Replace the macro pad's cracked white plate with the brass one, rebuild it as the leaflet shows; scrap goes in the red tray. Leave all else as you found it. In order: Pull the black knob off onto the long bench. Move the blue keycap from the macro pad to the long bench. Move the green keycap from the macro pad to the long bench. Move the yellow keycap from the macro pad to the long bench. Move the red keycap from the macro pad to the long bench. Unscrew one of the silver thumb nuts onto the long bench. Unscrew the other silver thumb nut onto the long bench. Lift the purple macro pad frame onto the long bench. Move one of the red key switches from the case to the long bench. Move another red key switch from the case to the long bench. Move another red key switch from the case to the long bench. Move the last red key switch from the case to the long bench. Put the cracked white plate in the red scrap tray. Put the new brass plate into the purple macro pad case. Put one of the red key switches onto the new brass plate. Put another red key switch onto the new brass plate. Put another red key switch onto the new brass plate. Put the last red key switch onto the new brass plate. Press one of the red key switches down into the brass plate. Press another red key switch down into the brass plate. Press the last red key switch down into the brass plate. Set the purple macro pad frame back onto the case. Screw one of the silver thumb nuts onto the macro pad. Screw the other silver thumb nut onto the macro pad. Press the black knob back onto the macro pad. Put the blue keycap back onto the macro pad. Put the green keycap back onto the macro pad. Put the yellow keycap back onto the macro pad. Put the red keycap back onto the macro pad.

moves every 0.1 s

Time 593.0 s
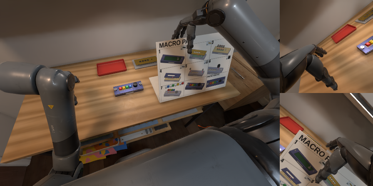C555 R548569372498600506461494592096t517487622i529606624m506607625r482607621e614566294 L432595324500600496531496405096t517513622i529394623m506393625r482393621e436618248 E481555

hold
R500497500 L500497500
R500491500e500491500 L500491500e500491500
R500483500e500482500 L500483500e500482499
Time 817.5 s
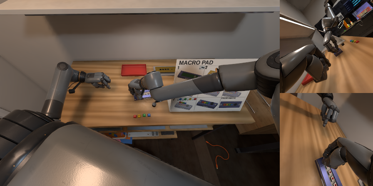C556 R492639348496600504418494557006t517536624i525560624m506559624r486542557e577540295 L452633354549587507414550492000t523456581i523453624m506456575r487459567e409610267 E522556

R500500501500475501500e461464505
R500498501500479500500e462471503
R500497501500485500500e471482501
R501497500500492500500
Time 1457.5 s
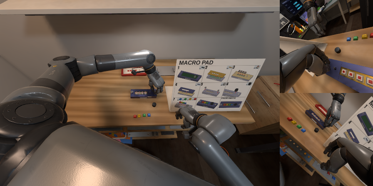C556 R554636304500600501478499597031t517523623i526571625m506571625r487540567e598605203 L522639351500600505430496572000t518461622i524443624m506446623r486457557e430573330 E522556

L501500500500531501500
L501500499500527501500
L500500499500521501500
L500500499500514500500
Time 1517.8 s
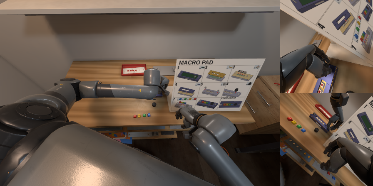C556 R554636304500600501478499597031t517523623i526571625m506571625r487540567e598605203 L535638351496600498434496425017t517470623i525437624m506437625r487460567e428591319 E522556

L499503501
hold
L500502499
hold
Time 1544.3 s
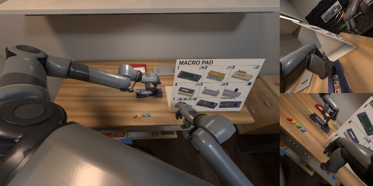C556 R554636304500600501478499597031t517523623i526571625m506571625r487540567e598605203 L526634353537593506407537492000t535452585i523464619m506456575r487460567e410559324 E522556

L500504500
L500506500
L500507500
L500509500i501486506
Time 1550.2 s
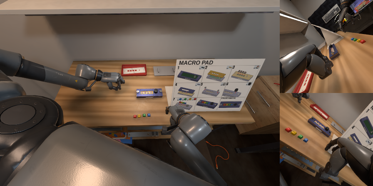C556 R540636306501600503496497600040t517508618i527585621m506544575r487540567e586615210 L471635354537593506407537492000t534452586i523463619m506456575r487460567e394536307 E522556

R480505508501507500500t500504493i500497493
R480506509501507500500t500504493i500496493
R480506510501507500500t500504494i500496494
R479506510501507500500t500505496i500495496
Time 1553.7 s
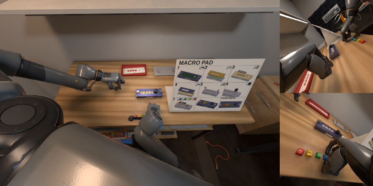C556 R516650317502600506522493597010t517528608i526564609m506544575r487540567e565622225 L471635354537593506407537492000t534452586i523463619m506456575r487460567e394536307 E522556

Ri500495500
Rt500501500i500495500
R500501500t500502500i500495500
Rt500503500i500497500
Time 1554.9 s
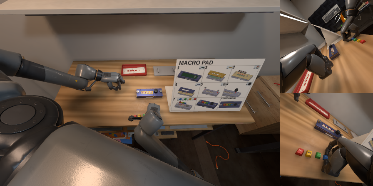C556 R516650317502600506522494597005t518530608i525558609m506544569r487540561e565622225 L471635354537593506407537492000t534452586i523463619m506456575r487460567e394536307 E522556

R500498499m500500497
R499496499m500500497r500501497
R499494500m500500497
R499495500
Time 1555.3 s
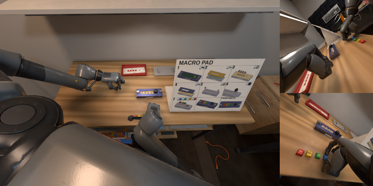C556 R516648317502600506522494597005t517530608i525558609m506544566r487541558e564622225 L471635354537593506407537492000t534452586i523463619m506456575r487460567e394536307 E522556

R500497500m500501498r500501499
hold
hold
hold
R501496501
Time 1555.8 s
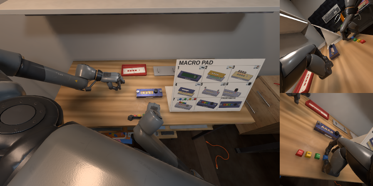C556 R516648317502600506522494597006t517530608i525558609m506545564r487542557e564622225 L471635354537593506407537492000t534452586i523463619m506456575r487460567e394536307 E522556

R501491503
R500485505
R499482508
R500483513
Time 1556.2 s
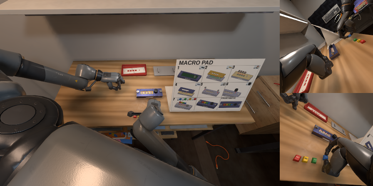C556 R516641320502600506522494597006t517530608i525558609m506545564r487542557e562622228 L471635354537593506407537492000t534452586i523463619m506456575r487460567e394536307 E522556

R502487517
R503493520e504496522
R504496522e513494527
R506498522e516492527
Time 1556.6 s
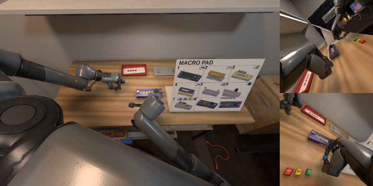C556 R517638329502600506522494597006t517530608i525558609m506545564r487542557e564621237 L471635354537593506407537492000t534452586i523463619m506456575r487460567e394536307 E522556

R506499521500501500500e515491525
R506499521e515490524
R505499521e514489524
R504499521e514488523
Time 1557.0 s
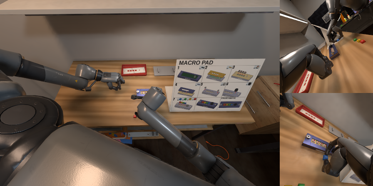C556 R519638337503600506523494597005t517530608i525558609m506545564r487542557e570616248 L471635354537593506407537492000t534452586i523463619m506456575r487460567e394536307 E522556

R504498522e513487523
R504498522e512486523
R504499522e511485522
R504500522500501500500e505488518
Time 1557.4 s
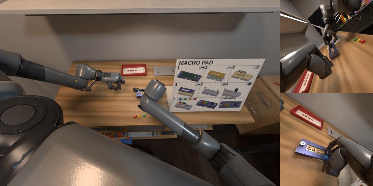C556 R521638347503600506523494597005t517530608i525558609m506545564r487542557e575610258 L471635354537593506407537492000t534452586i523463619m506456575r487460567e394536307 E522556

R503502521
R500505517
R499507512
R499507506
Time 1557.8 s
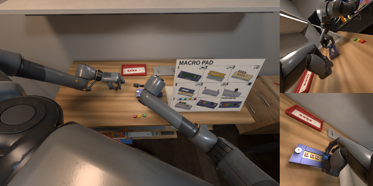C556 R521640354503600505524494597005t517530608i525558609m506545564r487542557e573608263 L471635354537593506407537492000t534452586i523463619m506456575r487460567e394536307 E522556

R500506502
R500504500
hold
hold
hold
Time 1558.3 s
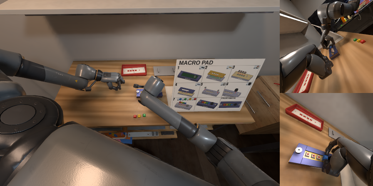C556 R521641354503600506524494597005t517530608i525558609m506545564r487542557e573608263 L471635354537593506407537492000t534452586i523463619m506456575r487460567e394536307 E522556

R500500500501499500500
R500500500501498500500
R499501500500496500500
R499501501500496500500
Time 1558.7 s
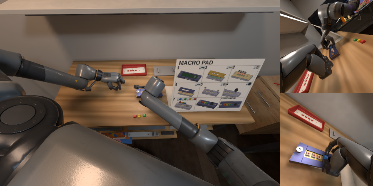C556 R521642354502600506520493598005t517530608i525558609m506545564r487542557e574608262 L471635354537593506407537492000t534452586i523463619m506456575r487460567e394536307 E522556

R499501501500497500500
hold
R500501499
hold
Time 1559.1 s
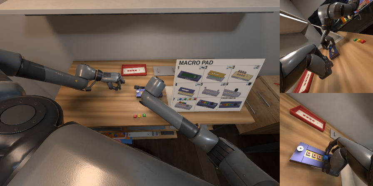C556 R521642354502600506518493598005t517530608i525558609m506545564r487542557e574608262 L471635354537593506407537492000t534452586i523463619m506456575r487460567e394536307 E522556

R501501500
R501501500
R500501500
R500502500
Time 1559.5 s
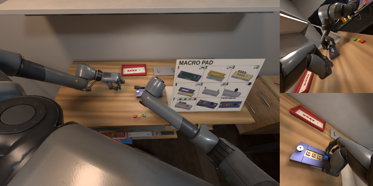C556 R521643354502600506518493598005t517530608i525558609m506545564r487542557e574608262 L471635354537593506407537492000t534452586i523463619m506456575r487460567e394536307 E522556

hold
hold
R500501500
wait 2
R500502500
hold
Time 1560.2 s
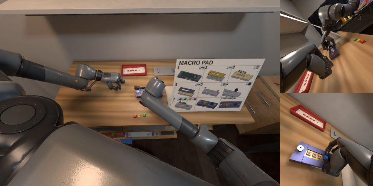C556 R521643355502600507518493598005t517530608i525558609m506545564r487542557e574608262 L471635354537593506407537492000t534452586i523463619m506456575r487460567e394536307 E522556

hold
R500500500
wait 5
R500500499
R500501499
R500502499
R500503499
hold
hold
hold
hold
R500502499
R500501499
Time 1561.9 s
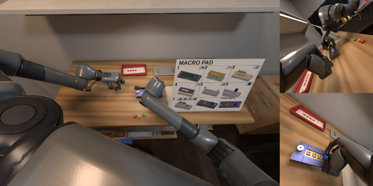C556 R521643355502600507518493598005t517530608i525558609m506545564r487542557e574608262 L471635354537593506407537492000t534452586i523463619m506456575r487460567e394536307 E522556

R500499500t502506498r500501499
R500498500
R500497499
hold
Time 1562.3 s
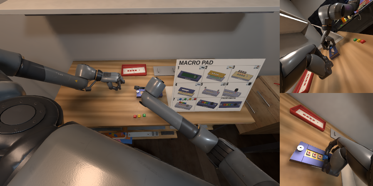C556 R521643354502600506518493598005t518530608i525558609m506545564r486543556e574608262 L471635354537593506407537492000t534452586i523463619m506456575r487460567e394536307 E522556

hold
R500499500
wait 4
Rt501503499i500497499
Rt500500499i500500501
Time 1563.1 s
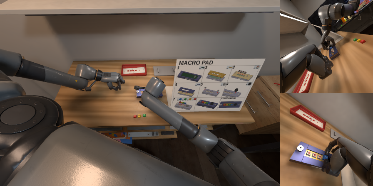C556 R521643354502600506518493598005t518530608i525558610m506545564r486543556e574608262 L471635354537593506407537492000t534452586i523463619m506456575r487460567e394536307 E522556

Rt500499500i500501500
Rt500498500i500502500
Rt500497500i500503499
Rt500496500i500504500
Rt500495500i501508500m500499505r500498504
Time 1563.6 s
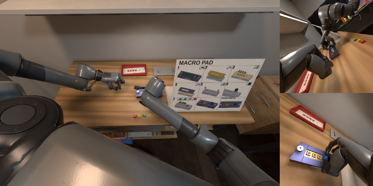C556 R521643354502600506518493598009t517527608i525561609m506545564r486543556e574608262 L471635354537593506407537492000t534452586i523463619m506456575r487460567e394536307 E522556

Rt500498500m500500506r500497506
Rm500500506r500498507
Ri500501499m500500506r500499506
Rr500500505
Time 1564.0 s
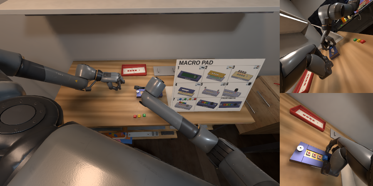C556 R521643354502600506518493598014t518525608i526567609m506545571r487540563e574608262 L471635354537593506407537492000t534452586i523463619m506456575r487460567e394536307 E522556

Rm500499504
hold
hold
R500495500i500501500e503497502
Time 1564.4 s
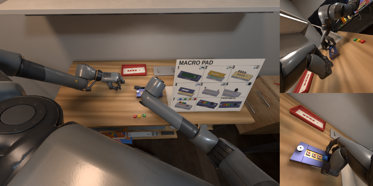C556 R521643354502600506518493598013t518525608i526567609m506544575r487540567e574608262 L471635354537593506407537492000t534452586i523463619m506456575r487460567e394536307 E522556

R499491498t500499500e505495504
R497490492e505498501
R495491486500501500500e502502497
R493494481
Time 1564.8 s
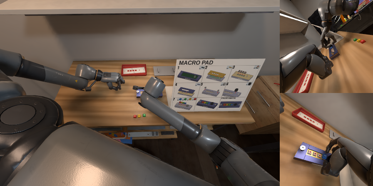C556 R520639351502600507518493598015t517525608i526568609m506544575r487540567e576607262 L471635354537593506407537492000t534452586i523463619m506456575r487460567e394536307 E522556

R492498479500501500500
R492501477500501500500
R492501477499502500500
R492501477
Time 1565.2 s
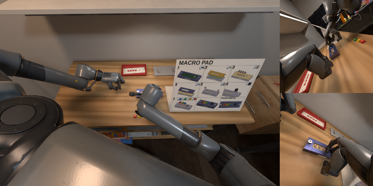C556 R516639341502600506521493598015t517525608i526568609m506544575r487540567e575610258 L471635354537593506407537492000t534452586i523463619m506456575r487460567e394536307 E522556

R491501476500501500500
R491501476500501500500
R491500477499501500500e499504492
R492500478499501500500e499503493
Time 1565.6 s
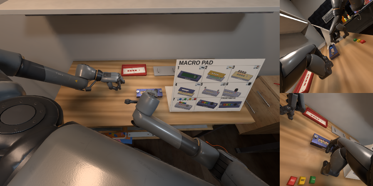C556 R512639332502600506522493597015t517525608i526568609m506544575r487540567e575613253 L471635354537593506407537492000t534452586i523463619m506456575r487460567e394536307 E522556

R493501477500502500500e499504491
R493503477
R494506479
R496512481499500500500
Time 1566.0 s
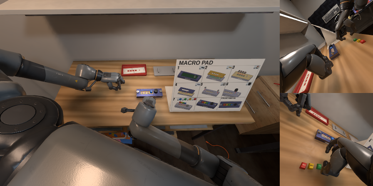C556 R509641321502600507524493597015t517525608i526568609m506544575r487540567e575615249 L471635354537593506407537492000t534452586i523463619m506456575r487460567e394536307 E522556

R499516485
R500516489
R500514493
R500511497
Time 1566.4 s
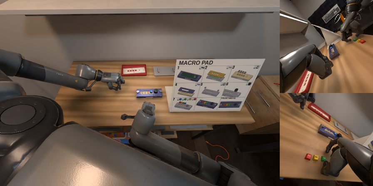C556 R509647317502600506524494597015t517525608i526568609m506544575r487540567e576616244 L471635354537593506407537492000t534452586i523463619m506456575r487460567e394536307 E522556

R500508499
R500504500
hold
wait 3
R500501500
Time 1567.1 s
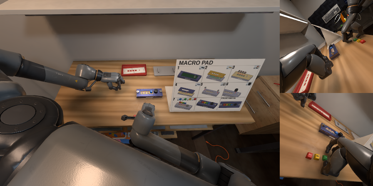C556 R509649317502600506524494597015t517525608i526568609m506544575r487540567e576616243 L471635354537593506407537492000t534452586i523463619m506456575r487460567e394536307 E522556

R500502500
R500503499
R501503499
R501503500
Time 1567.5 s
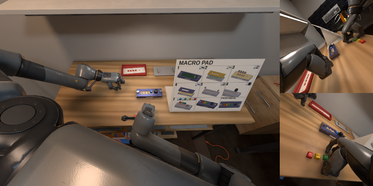C556 R509650317502600506524494597015t517525608i526568609m506544575r487540567e576616243 L471635354537593506407537492000t534452586i523463619m506456575r487460567e394536307 E522556

R500502500
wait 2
R500501500t500505500i500496500
hold
Ri500496500
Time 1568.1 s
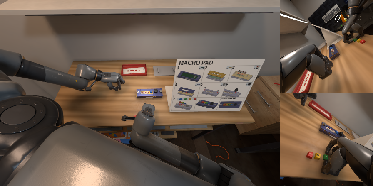C556 R509650317502600506524494597009t517528607i526565608m506544575r487540567e576616243 L471635354537593506407537492000t534452586i523463619m506456575r487460567e394536307 E522556

Ri500496500
R500502500i500496500
Rt500501500i500496500
R500501500t500502501i500496501
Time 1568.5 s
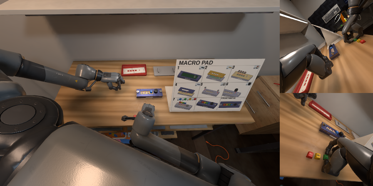C556 R509650317502600506524494597006t517530607i525561608m506544575r487540567e576616243 L471635354537593506407537492000t534452586i523463619m506456575r487460567e394536307 E522556

Rt500503501i500496501
Ri500498501
Rt500501499i500499499
R501502499t501502498i500497497m500500497r500500497
